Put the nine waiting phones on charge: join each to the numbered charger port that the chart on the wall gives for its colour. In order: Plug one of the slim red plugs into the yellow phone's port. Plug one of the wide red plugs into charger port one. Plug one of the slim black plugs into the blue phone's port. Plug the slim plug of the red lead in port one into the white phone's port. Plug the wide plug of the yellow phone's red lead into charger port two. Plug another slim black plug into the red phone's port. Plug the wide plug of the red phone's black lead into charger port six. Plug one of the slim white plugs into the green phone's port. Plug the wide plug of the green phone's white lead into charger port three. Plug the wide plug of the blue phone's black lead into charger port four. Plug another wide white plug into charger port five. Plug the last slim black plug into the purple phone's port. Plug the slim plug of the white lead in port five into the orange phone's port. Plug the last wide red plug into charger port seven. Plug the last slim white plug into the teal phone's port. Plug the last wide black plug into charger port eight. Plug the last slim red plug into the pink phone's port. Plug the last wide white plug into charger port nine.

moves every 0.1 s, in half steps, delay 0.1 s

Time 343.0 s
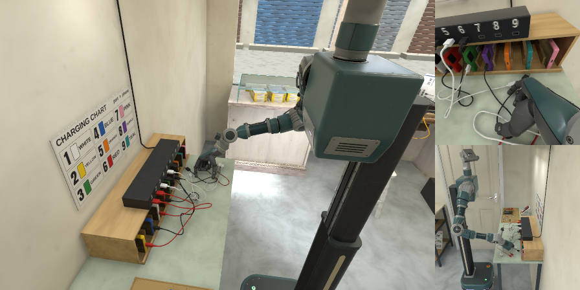C533 R491676462492576436410522537047t515504624i516589625m506544574r490540566l479539560e596610483

R517502525500530500500
R506502523500530500500i499501500
R495500522500526500500
R491500517500520497500i498502500
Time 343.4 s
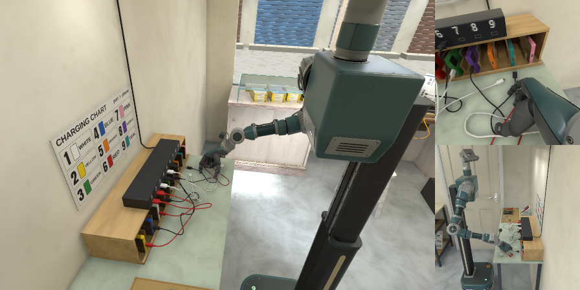C533 R494677468480576439419522554047t515504624i516588624m506544574r490540566l479539560e603611478

R493500511500512497500
Ri498503500
R500502500500502500500
R500502497i499504500
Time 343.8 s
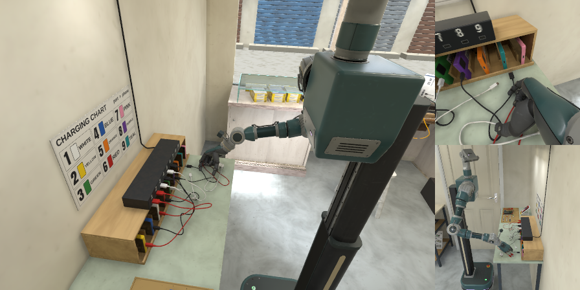C533 R493676471474576441424522561046t515504624i515588624m506544574r490540566l479539560e604614475

R500500497
R498498494
R493492488502502499500i499504500
R482488474i500504500
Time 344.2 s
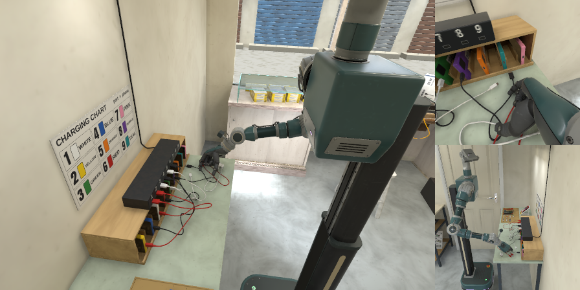C533 R493676471474576441425522562047t515504624i514589624m506544574r490540566l479539560e604614474

R472484461500500500500i501500500
R462488446i501498500
R458494437
R460502440i500498500
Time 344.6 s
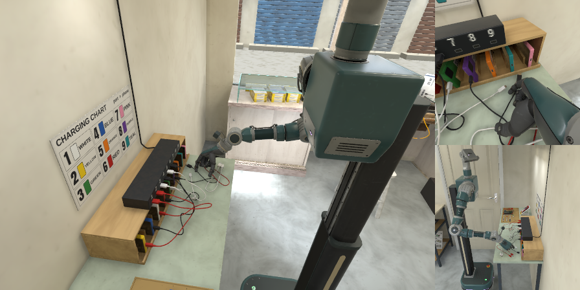C533 R488674464474576441425522562048t515504624i515591624m506544574r490540566l479539560e601618470

R469506451
R484512470
R498516484
R511512494
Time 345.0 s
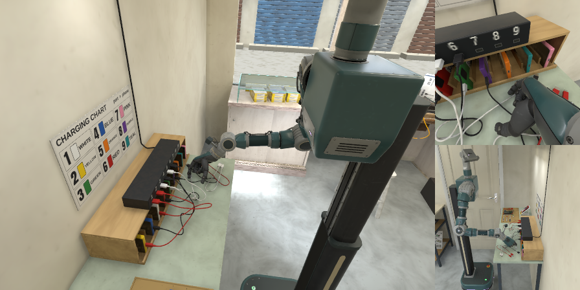C533 R481675454474576441425522562047t515504624i515589624m506544574r490540566l479539560e595623463

R520506497
R530504496
R537504499i499500500
R538504500
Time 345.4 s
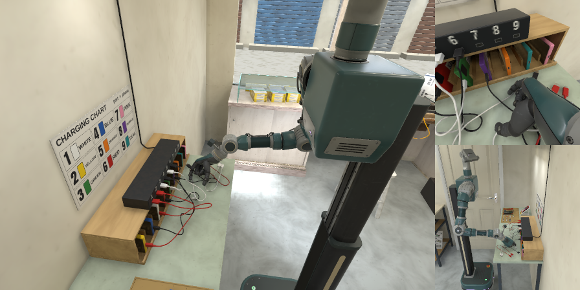C533 R484677454473576441425522562047t515504624i516589624m506544574r490540566l479539560e598622462

R532504502
R517500499
R505496496i498500500
R493490495
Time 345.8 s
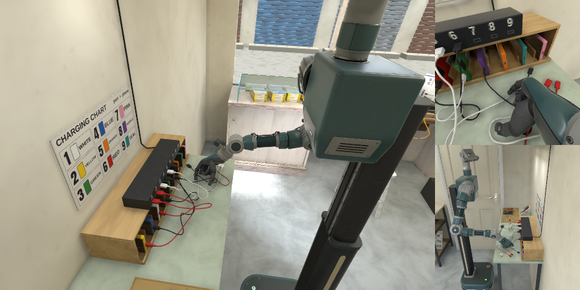C533 R489676454473576441425521562047t515504624i516590624m506544574r490540566l479539560e603621463

R489484496
hold
Ri501500500
R502498499
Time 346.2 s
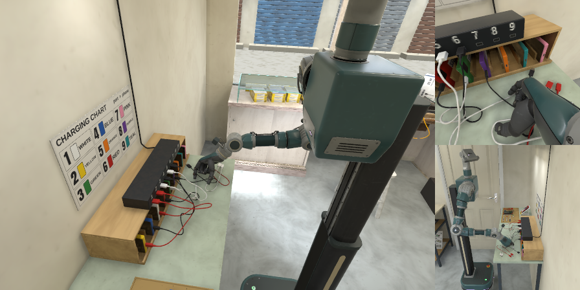C533 R488674454474576441425522562047t515504624i514590624m506544574r490540566l479539560e601621463

hold
hold
hold
R501494502501512502500t500503496i500494492
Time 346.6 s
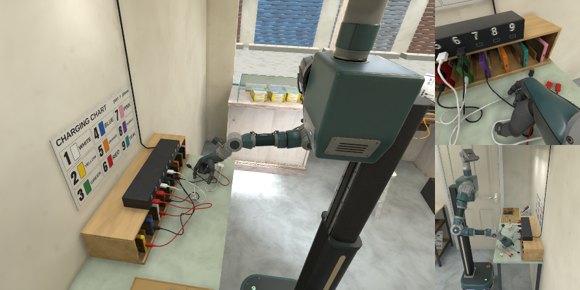C533 R488674454474576441425522562047t515504624i515590624m506544574r490540566l479539560e601621463

R499488506503524500500t501508489i501489483
R499488506504536502500t501511484i501489485
R501492507506546501500t501510487i501491492e506524411
R503498508507554499500t501510493i501490499e503518413
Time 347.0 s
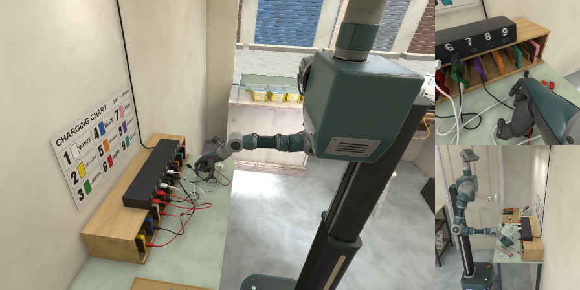C533 R487672455465577447434521573033t516513613i516578609m506544574r490540566l479539560e603624453

R502498509510558500500t501509498i501495500e496514421
R499500508510560500500t500504499i500495500e485514420
R496502508509560498500i500498500e473514424
R495504507509558498500e464512434
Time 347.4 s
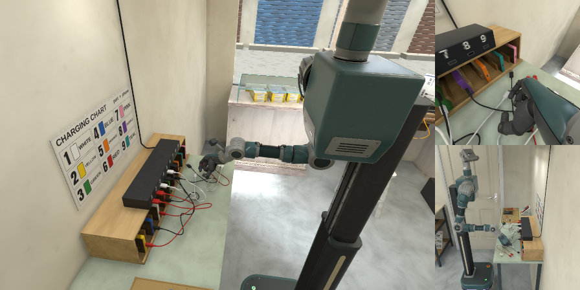C533 R487672459448579468467516593018t517524607i517570608m506544574r490540566l479539560e602627437

R492504506509558498500t500502500e458510449
R494504505508556497500t500501500i500497499e450510466
R494504505508556497500t501504499i501494498m501500498r500500498l500500498e444510483
R492506503506556495500t501500500i500499500m501500500r500500501l500501500e436510500
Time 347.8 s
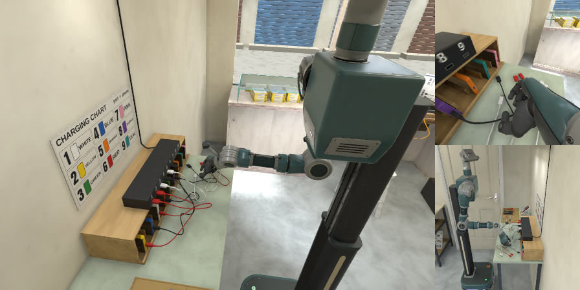C533 R485673461442581495507512599016t516525606i517568608m506544574r490540566l479539560e594629426

R490508503508558494500t501501500i500502500m500500501r500500501l500500501e424508514
R488508504507560492500t500500501l500500501e413506522
R488510504505558491500e406502523
R488510504504552492500e412496514
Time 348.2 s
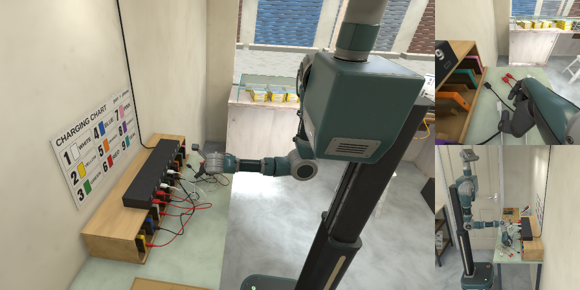C533 R484675463448583521546506589014t517526606i517567607m506543574r490540566l479539560e580631427

R490510503502544493500e422492511
R490510497502530493500e437492504
R489512496501518494500
R493508495500508497500
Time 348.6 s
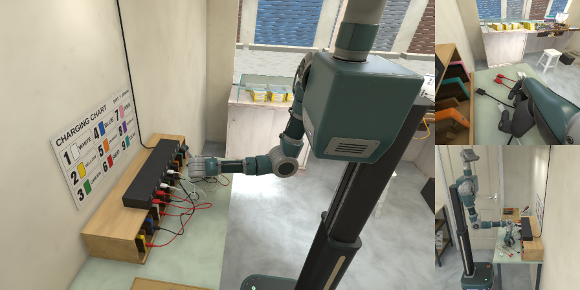C533 R482677465462584538571501570015t517526607i517568607m506543574r490540566l479539560e564630430

hold
hold
R500500497500500500500
R500500497
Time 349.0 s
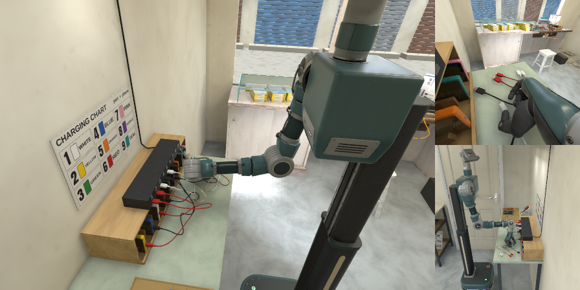C533 R481678465464585539574500568015t517526607i517568607m506543574r490540566l479539560e561629429

hold
Rt500502500i500498501
R497506500500508500500t500503499i500498500m500500499r500500499e483496508
R494514502499514498500t500501500m501500500r500501500e468492508
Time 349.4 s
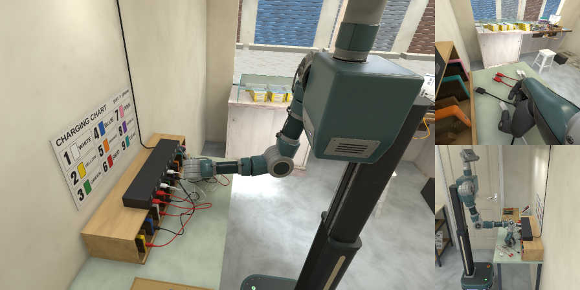C533 R481678465464585539574500568014t517526607i517567608m506543574r490540566l479539560e561629429

R492516503499516498500m500500501e464492506
R496514501500512500500m500500501e474494505
R499508498e484496505
R497504500r500499500
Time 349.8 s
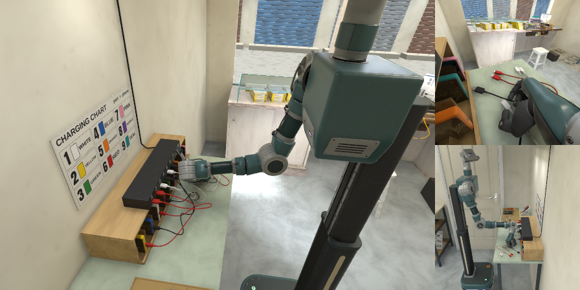C533 R480681465469585542580500560012t517528607i517566607m506543575r490541566l479539560e555628430

R490502500500494500500
R483502501500488500500
R479502499500484500500
R478502497500482500500
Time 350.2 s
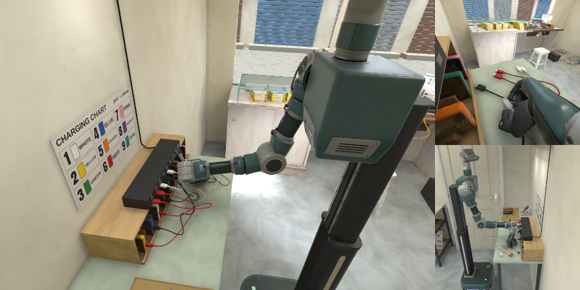C533 R478682465468585541578499563012t517527607i517566607m506543575r490540566l479539560e554627431

R478502497500484503500
R480504498500486503500r500500499
R488508497498490504500
R493510498
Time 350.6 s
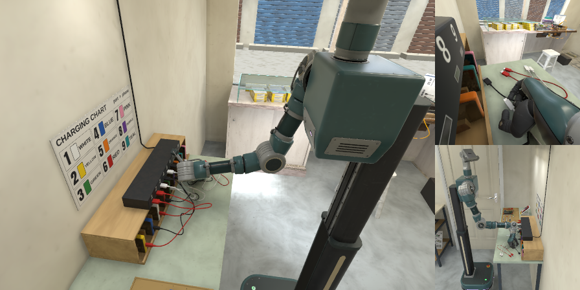C533 R473682465463585537571500571012t517527607i518566607m506543575r490540566l479539560e553627432

Ri500500501
R499510498
hold
hold
